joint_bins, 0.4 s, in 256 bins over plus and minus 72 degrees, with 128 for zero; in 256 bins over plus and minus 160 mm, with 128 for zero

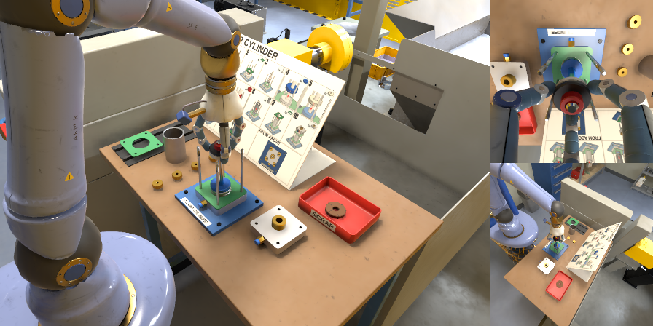R joints 4 8 15 112 -2 60 -43, 438 60 162, 1 0 -100, 59 81 0, 44, tips 0 -32 147, 29 16 147, -21 13 148. Torso joints 503. Base. Camera 1 -407 646, 57 52 -64, 69 -72 3

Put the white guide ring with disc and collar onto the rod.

128 129 128 130 128 125 128 52 128 128 128 128 128 128 128 128 128 128 128 128 128
